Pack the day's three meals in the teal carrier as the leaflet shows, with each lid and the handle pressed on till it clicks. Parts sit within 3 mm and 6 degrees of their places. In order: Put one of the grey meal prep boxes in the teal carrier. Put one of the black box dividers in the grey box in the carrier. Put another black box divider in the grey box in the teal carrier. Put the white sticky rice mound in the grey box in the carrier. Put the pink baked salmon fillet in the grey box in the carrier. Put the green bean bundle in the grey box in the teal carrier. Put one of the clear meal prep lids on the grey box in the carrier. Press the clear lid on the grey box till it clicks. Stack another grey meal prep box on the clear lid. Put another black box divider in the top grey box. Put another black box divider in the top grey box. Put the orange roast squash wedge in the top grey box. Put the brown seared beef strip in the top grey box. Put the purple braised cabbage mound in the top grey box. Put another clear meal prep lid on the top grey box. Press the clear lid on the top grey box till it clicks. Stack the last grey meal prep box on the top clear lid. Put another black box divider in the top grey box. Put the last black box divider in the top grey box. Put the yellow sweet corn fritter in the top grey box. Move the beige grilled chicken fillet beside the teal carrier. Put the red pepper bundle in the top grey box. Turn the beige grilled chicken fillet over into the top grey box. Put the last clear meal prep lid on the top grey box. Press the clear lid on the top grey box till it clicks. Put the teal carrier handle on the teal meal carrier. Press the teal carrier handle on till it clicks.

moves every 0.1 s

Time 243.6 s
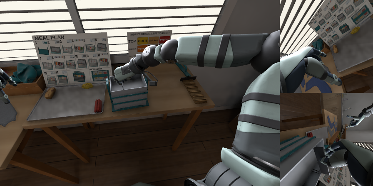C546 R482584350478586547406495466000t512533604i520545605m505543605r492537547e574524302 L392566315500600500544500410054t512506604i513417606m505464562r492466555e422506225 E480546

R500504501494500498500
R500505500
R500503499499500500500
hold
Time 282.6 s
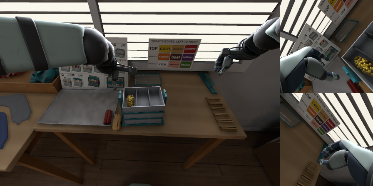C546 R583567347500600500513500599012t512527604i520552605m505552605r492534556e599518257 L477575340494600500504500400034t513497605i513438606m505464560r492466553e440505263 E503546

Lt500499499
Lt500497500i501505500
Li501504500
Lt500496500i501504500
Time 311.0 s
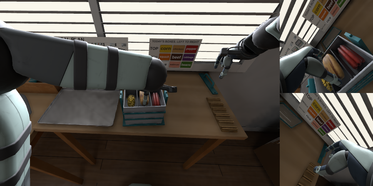C546 R582567347501600500513500599037t513505605i512573606m505536562r492534555e603523261 L507588332494600499506500400054t512507604i512420605m505462553r491464547e459512275 E503546

L498516499
L499512498
L499506498
hold
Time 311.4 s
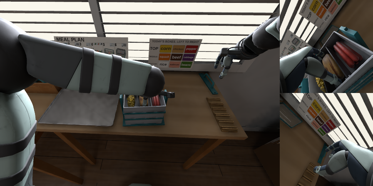C546 R582566347501600500513500599037t513505605i512573606m505536562r492534555e603523261 L507592333494600500506500400054t512507604i512420605m505462553r491464547e460513277 E503546

hold
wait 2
Rt500496500i502505500m499501509
Rt500491500i504511500m499511528
Rt500486499i505512500m499535540
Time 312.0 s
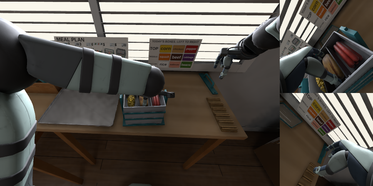C546 R582567347501600500513500599044t513502605i514578606m504537573r492534555e603523261 L507592333494600500506500400054t512507604i512420605m505462553r491464547e460513277 E503546

Rt500488499i506511499m501546533
Rt500492499m501542515
Rm501525502
hold
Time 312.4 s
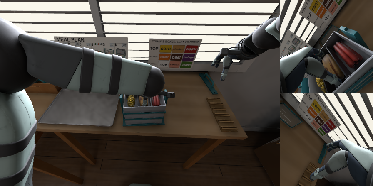C546 R582567347501600500513500599081t513490603i520589604m505585606r492534555e603523261 L507592333494600500506500400054t512507604i512420605m505462553r491464547e460513277 E503546

hold
hold
hold
R489506505501500500500t500505501i500497501m500499500 Lt500488502i501513501
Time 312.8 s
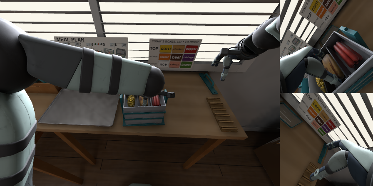C546 R582567347501600500513500599081t513490603i520589604m505589605r492534555e603523261 L507592333494600500506500400054t512507604i512420605m505462553r491464547e460513277 E503546

R478513512502499500500t500509501i500492501m500495500 Lt500495501i500506501
R469519518502498500500t500511501i500489501m500492500 L499501499t500501500i500500501
R463523521502497500500t500511500i500489500m500490500 L499499499i500499500
R460525522503497499500t500511500i500490500m500489500 L499490499t500501500
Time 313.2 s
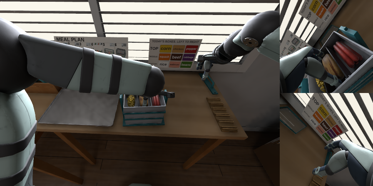C546 R568576355501600502509498600064t513502604i520576605m505580605r492534555e598524268 L507592333494600499506500400056t512509604i512418605m505462553r491464547e460513277 E503546

R459525522503498500500t500511500i500489500m500489500 L499480498i500499500
R460524522503498500500t500512500i500489500m500489500 L498471498t500501500i500498500
R460525522503497500500t500512500i500489500m500489500 L494466500i500495500m500501504r500501504
R460526523503497500500t500512500i500489500m500489500 L478470505500500499500i501496499m500500505
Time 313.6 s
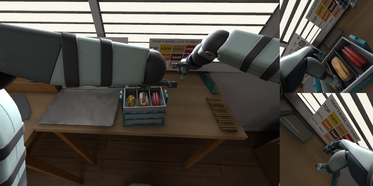C546 R551587365501600506506494600036t513516604i520563605m505566605r492534555e588527280 L505580333495600500506500400058t512510604i512414605m505463554r491465549e458509272 E503546

R460525523503497500500t500509500i500495500m500489500e471517528 L460478510m500500505r500501505e464496497
R459525523503497500500t500502500i500495500m500495500 L449485513500500499500m500500505r501501504
R458526523503497500500t500503500i500496500m500495500 L445489513t501499500m500500504r501501504
R461526522503498500500t500501500i500498500m500499500 L446491512500500499500m500501504
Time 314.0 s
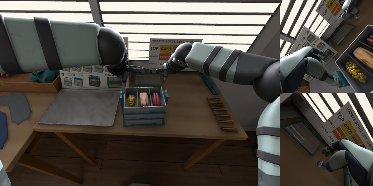C546 R534599375500600510502490600023t513522605i520556605m505558605r492534555e575534290 L484574338496600500506500400058t512509604i513413604m505463560r492466554e442508269 E503546

R462525522503498500500t500506498i500497499m500497499r500500499 L447491512
R462524522503497500500t500501500i500499500m500498500r500500501 L448491513501499499500
R463525521503497500500t500502500i500498500m500498500r500500501 L447490513501499499500
R474522514t500498501i500500501m500500501r500500501 L447491513500500499500
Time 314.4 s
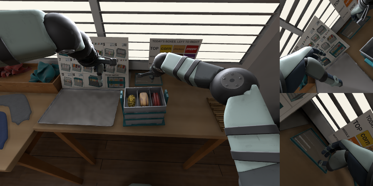C546 R518610384500599513498487599018t513525604i520555605m505556605r492534556e559543297 L461570344498600500506500400058t513509603i513413604m505464562r492466555e426511265 E503546

R487518507t500501500i500499500m500499500 L448491513500500499500e471512496
R496510502t500499500i500501500 L449491513e475512497
L451491512500499500500e480511498
L461492509e487508499
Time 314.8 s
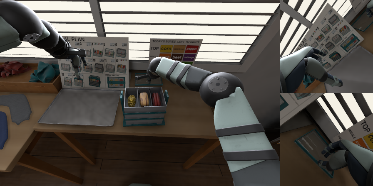C546 R516614386500599514498486599019t513524604i520555605m505555605r492534556e554548299 L439567349499600500507500400058t513509603i513413604m505464562r492466555e414515262 E503546

L472494506500500500500e492505500
L486496503e497503501
Le500501502
hold
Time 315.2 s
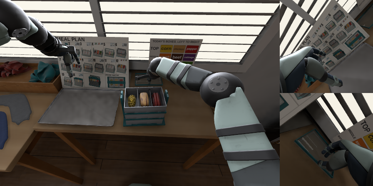C546 R516614385500599514498486599019t513524604i520556605m505555605r492534556e554548299 L434566350500600500507500400058t513509603i513413604m505464562r492466555e412517262 E503546

hold
hold
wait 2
R502500498 L503499499
hold
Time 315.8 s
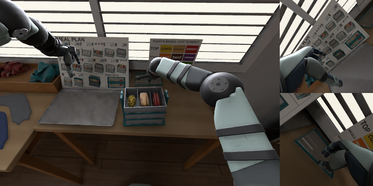C546 R516614385500599514498486599019t513524604i520556605m505555605r492534556e555548299 L434566351499600500507500400058t513509603i513413604m505464562r492466555e412517262 E503546

R502499499
hold
hold
hold
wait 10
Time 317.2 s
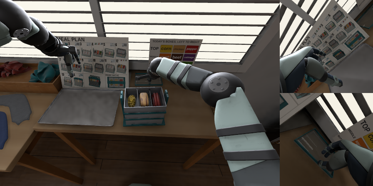C546 R517614385500599514498486599019t513524604i520556605m505555605r492534556e555548299 L434566351499600500507500400058t513509603i513413604m505464562r492466555e412517262 E503546

R500508499500499500500
R500516500
R500518500
R500514500t500501500i500498500m500499500
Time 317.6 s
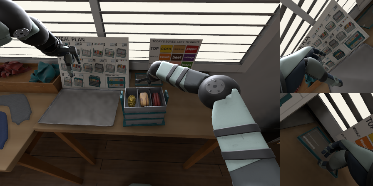C546 R516619386500599514497486599019t513524604i520556605m505555605r492534556e554551300 L434566351499600500507500400058t513509603i513413604m505464562r492466555e412517262 E503546

R500510498t500504500i500495500m500495500
R501504498i500495500 L501499498
Rt500504500i500494500m500495500
Rt500504500i500493499m500495500
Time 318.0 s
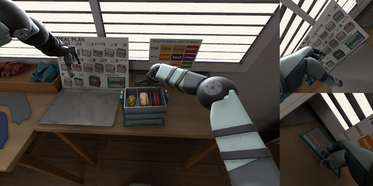C546 R516621386500599514497486599012t513527604i520553606m505551605r492534556e554552300 L434566351499600500507500400058t513509603i513413604m505464562r492466555e412517262 E503546

Rt500504500i500492499m500495500
Rt500504500i499492499m500495500
Rt500499500i499494500m500494500
Ri500495500
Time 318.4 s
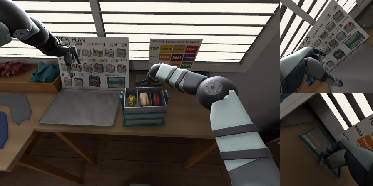C546 R516621386500599515497485599006t513529605i520545606m505549606r492534556e554552300 L434566351499600500507500400058t513509603i513413604m505464562r492466555e412517262 E503546

Rt500503499i500499499m500497498
Rt500509497i499498498m500496497r500500499
Rt501515495i498496497m499493496r500500497
Rt501517495i499496497m499493497
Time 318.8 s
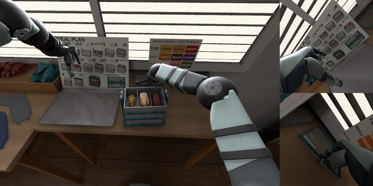C546 R516621386500599514497486599000t513530604i519542605m505545604r492534555e554552300 L434566351499600500507500400058t513509603i513413604m505464562r492466555e412517262 E503546

Rt502515495i499495497
Ri499494496m500496498r500500498
Rr500500498
Ri498494497r500500498
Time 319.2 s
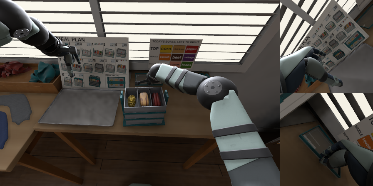C546 R516621386500599514497486599000t513531604i520543605m505543604r492534552e554552301 L434566351499600500507500400058t513509603i513413604m505464562r492466555e412517263 E503546

hold
Rr500500498
R502497498
R502487498
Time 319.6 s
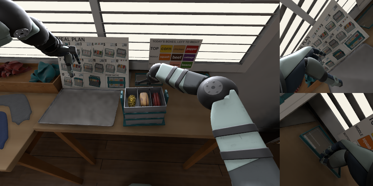C546 R516620386500599514497486599000t512532604i519543605m505543604r492534550e554552300 L434566351499600500507500400058t513509603i513413604m505464562r492466555e412517262 E503546

R503472495501500500500i498492496r500501498
R505460489503500500500e513477492
R510456480505500500500e525472488
R516458472507499500500t502512496m500493497r500501499
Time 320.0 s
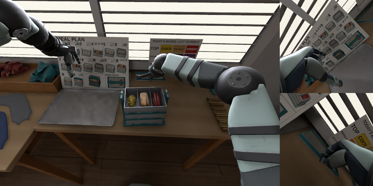C546 R519604381500598519497481598000t512533604i519543605m505545605r492535548e561542297 L434566350499600500507500400058t513509603i513413604m505464562r492466555e412517262 E503546

R519460467508499500500
R519462466508499500500
R518462467509499500500
R518462467509499500500m499492496
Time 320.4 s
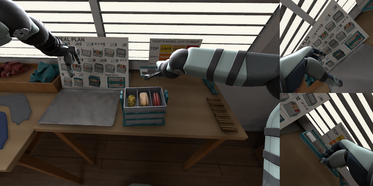C546 R527588367499595532495468595000t512532604i519543605m506545605r492536547e576529287 L434566351499600500507500400058t513509603i513413604m505464562r492466555e412517262 E503546

R518463467508499501500
R518463468508499501500
R515468472507499500500e523490476
R511476479505500500500
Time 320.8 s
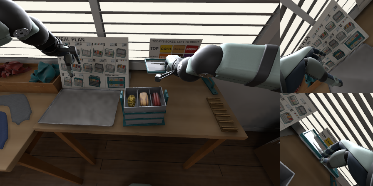C546 R534573356498591542494458591000t513532604i519543605m507544605r492536547e588522275 L434566351499600500507500400058t513509603i513413604m505464562r492466555e412517263 E503546

R507486488503500500500i499492497m498492495 L500500499
hold
hold
R500500499
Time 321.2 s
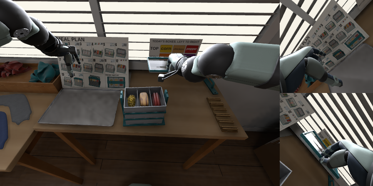C546 R535571354498590543494457590000t513532604i520543605m505544605r492536547e590521272 L434566351499600500507500400058t513509603i513413604m505464562r492466555e412517262 E503546

hold
B499501500
B492505500
B481512500
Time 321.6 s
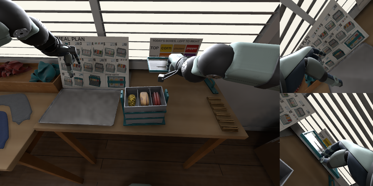C546 R535572353497590543495457590000t513532604i520543605m505544605r492536547e590520271 L434566350499600499507499400058t513509603i513413604m505464562r492466555e412516262 E503546

B469521500
R496495493 B460527501
B453531501
B450533501
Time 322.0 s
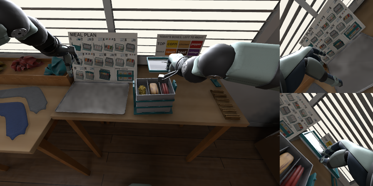C546 R535571353498590544494456590000t513532604i520543605m505544605r492536547e593520274 L434565350499600500507500400058t513509603i513413604m505464562r492466555e414517264 E503546

B453531500
B458527500
L503500502500500500500 B467522500
Rt502512496i498493497m499491494 B478515501
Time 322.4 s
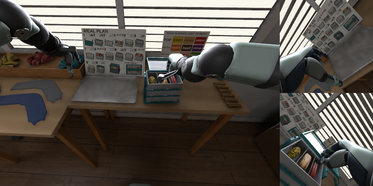C545 R535571355498590543494456590000t513532604i520543605m505544605r492536547e592521274 L434566351500600500507500400058t513509603i513413604m505464562r492466555e414517265 E503546

hold
hold
hold
hold
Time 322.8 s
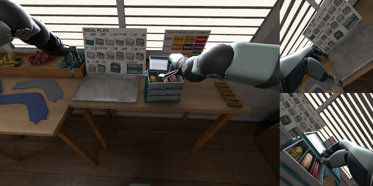C546 R535572354497590543495457590000t513532604i519544605m505543604r492536547e590521271 L434566351499600500507500400058t513509603i513413604m505464562r492466555e412517262 E503546

hold
hold
hold
hold
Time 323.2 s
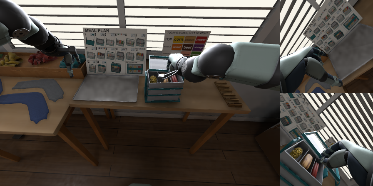C546 R535571354498590543494456590000t513532604i519544605m505543604r492536547e591521272 L434566351500600500507500400058t513509603i513413604m505464562r492466555e412517263 E503546

hold
L501500499
L500499498
hold
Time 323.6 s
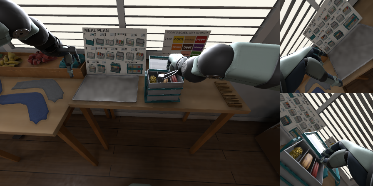C546 R535571354498590543494457590000t513532604i519544605m505543604r492536547e590521272 L434566351500600500507500400058t513509603i513413604m505464562r492466555e412517262 E503546

R500504497
R500513497
R500519497t500511496
R500519497
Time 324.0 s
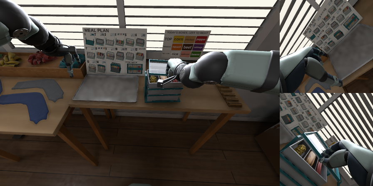C546 R535577353498590543495457590000t513532604i519544605m505543604r492536547e590522273 L434566351500600500507500400058t513509603i513413604m505464562r492466555e412517262 E503546

R500514498501500501500
R500506498
hold
R500499499500500500500
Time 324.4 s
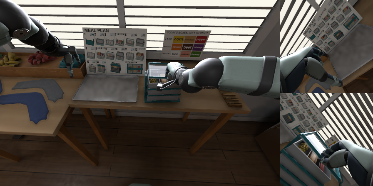C546 R534580353497590544495456590000t513532604i519544605m505543604r492536547e591523274 L434566351500600500507500400058t513509603i513413604m505464562r492466555e412517262 E503546

R500499499
hold
hold
hold
hold
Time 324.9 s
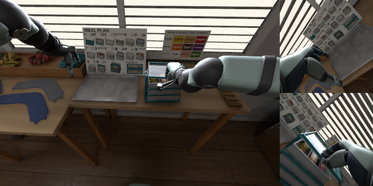C546 R534580353497590543495456590000t513532604i519544605m505543604r492536547e590523274 L434566351500600500507500400058t513509603i513413604m505464562r492466555e412517262 E503546

hold
hold
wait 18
R501498499500496499500
R501497499500493498500
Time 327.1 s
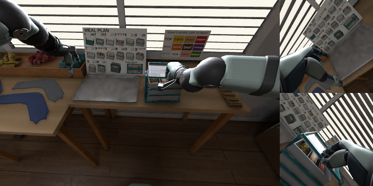C546 R535580353496590543491457590000t513532604i519544605m505543604r492536547e592523274 L434566351500600500507500400058t513509603i513413604m505464562r492466555e412517262 E503546

R501499498502493498500
R501502498504495498500
R501504498506498498500
R501505499507500498500
